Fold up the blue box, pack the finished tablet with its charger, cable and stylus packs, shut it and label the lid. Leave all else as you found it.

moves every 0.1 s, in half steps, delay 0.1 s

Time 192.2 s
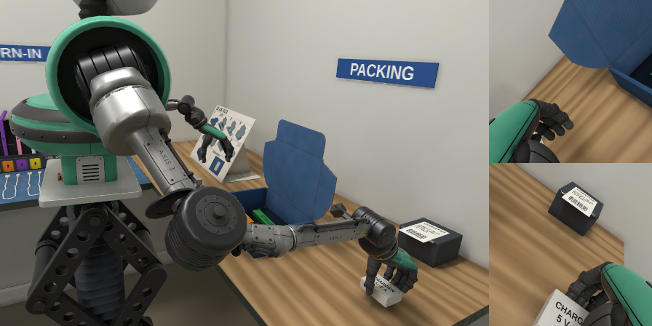C518 R582615415498599511586496551043t516515624i521573625m504573625r487571622l473571609e489556358 L481590555500600501403500476073t515497625i521409625m504409626r488409622l473407608e373546554

R432448562t500522496i500489498m501493499r501496499l500498500
R424460574501504501500t499522496
R424466577501504501500r500496499
R423468578500504500500
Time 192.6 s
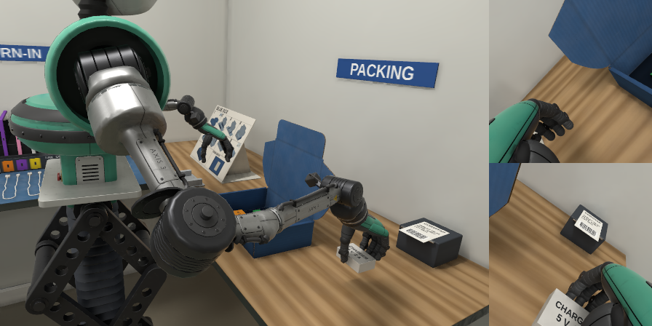C518 R568604428498599511587496548043t516515625i521573625m504572626r488571622l472570609e486554353 L481590555500600501403500476073t515497625i521409625m504409626r488409622l473407608e373546554

R421470577499504501500
R423472575
R421478577501502501500
R420488581500504500500
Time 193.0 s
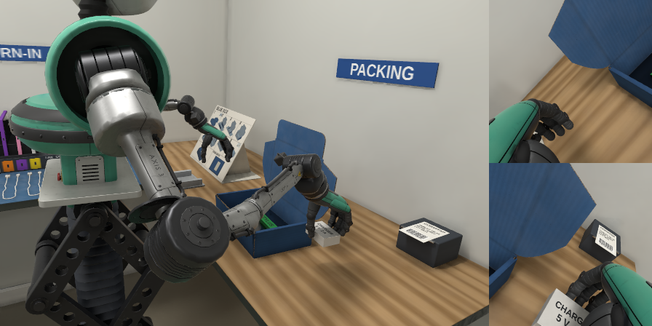C518 R552598443498599511589496546043t516515625i521573625m504572626r487571622l472570609e483559356 L481590555500600501403500476073t515497625i521409625m504409626r488409622l473407608e373546554

R418496580500504500500
R421498580500504500500t498522496m500494498
R418502580
R417502581500502500500
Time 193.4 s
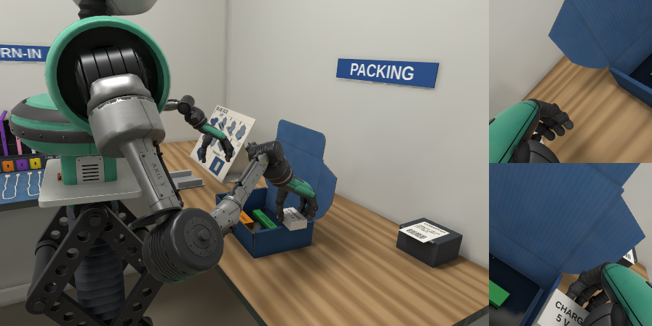C518 R535597460499599511590496543043t516515625i521573625m504572626r487571622l472570609e481567366 L481590555500600501403500476073t515497625i521409625m504409626r488409622l473407608e373546554

R414504578500504500500
R413502577e482530567
R431500561500502503500e487520552
R466500531
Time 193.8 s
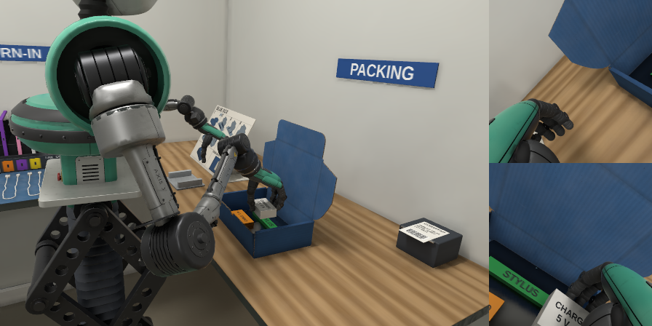C518 R518598476499599512591496541043t516515625i521573625m504572625r487571622l472570609e477574379 L481590555500600501403500476073t515497625i521409625m504409626r488409622l473407608e373546554

R493500507500500500500t497522495
hold
hold
R507538501
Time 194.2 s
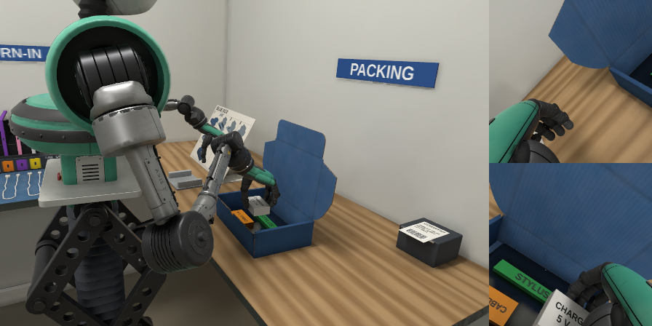C518 R516598478499599511591496541043t515515624i521573625m504572625r487571622l472570609e476575382 L481590555500600501403500476073t515497625i521409625m504409626r488409622l473407608e373546554

R514578503
R513596501
R506588500
R501566499
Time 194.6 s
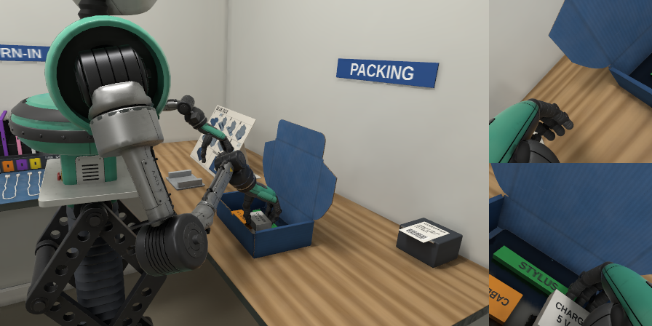C518 R518613479499599511591497541043t515514624i521573625m504572625r487571622l472570609e474576381 L481590555500600501403500476073t515497625i521409625m504409626r488409622l473407608e373546554

R499542499t499517498i500493499m500496499r501497499
R500520500t499506500i500498500m500499500r500499500l500499500
Rt500499500i500501500m500501500r500501500l500501500
Rt500499500i500501500l500502500
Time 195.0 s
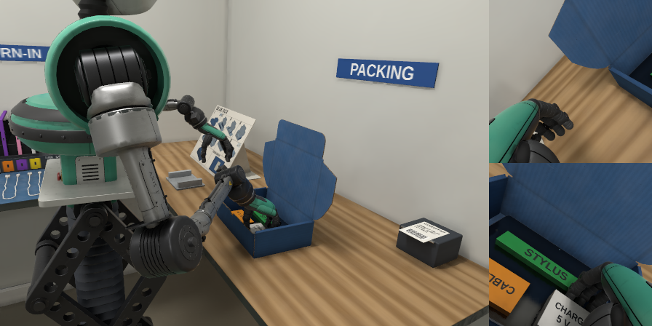C518 R518620479499599511591496541044t515513625i521573625m504572626r487571622l472570609e471577381 L481590555500600501403501476073t515497625i521409625m504409626r488409622l473407608e373546554

Rt500499500i500502500m500502500r500502500l500503500
Rt500498500i500502500m500503500r500503500l500503500
Rt500495500i500507500m500507500r500507500l500507500
Rt500495500i500508500m500509500r500511500l500514500
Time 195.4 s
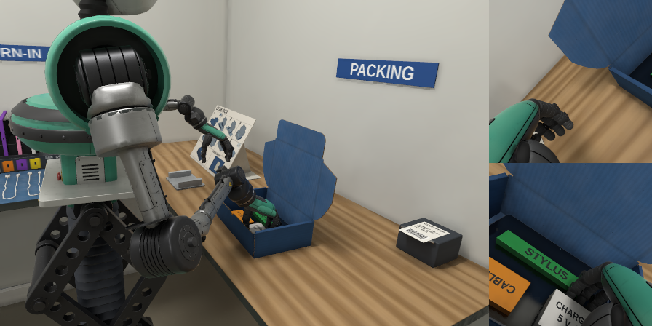C518 R518621479499599511591496541049t515511625i521576625m504575626r487574622l473574609e471577381 L481590555500600501403500476073t515497625i521409625m504409626r488409622l473407608e373546554

Rt500498500
Rt500501500i500503500r500505499
Rl500501500
Ri500501500
R500500500t500501500
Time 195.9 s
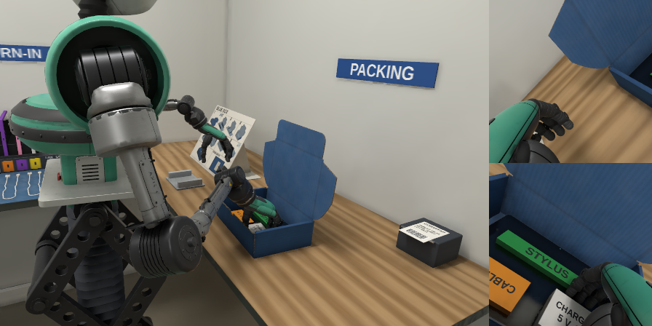C518 R518621479499599511591496541059t515509624i521584625m504583625r487584621l473587609e471577381 L481590555500600501403500476073t515497625i521409625m504409626r488409622l473407608e373546554

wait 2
R499458499m500501500e511494497 L515466476500498497500
R496418496e518492496 L531432452503496494500
R496396487500500497500e520490494 L537414440504496493500
R498404476501500496500e515490484 L534418440501496493500
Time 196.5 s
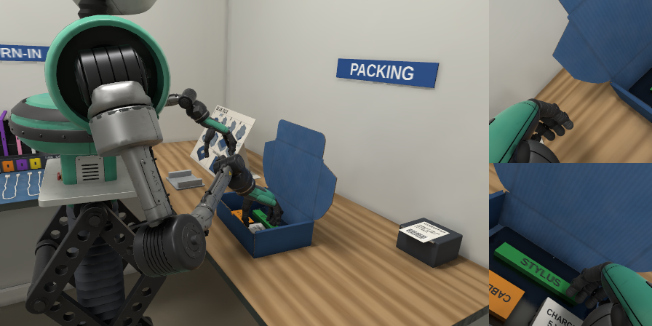C518 R517610478499599512591496541059t515510624i521584625m504584625r487584621l473587609e473576380 L485581549503600502404503474073t515497625i521409625m504409626r488409622l473408608e376546555

R511424452504502487500e507484453 L532416442501494493500
R528448426506502477500 L535416442501494493500
R541464414508502472500 L535416439503496492500
R551468415510502470500r500499500l500499500 L535414439503496492500
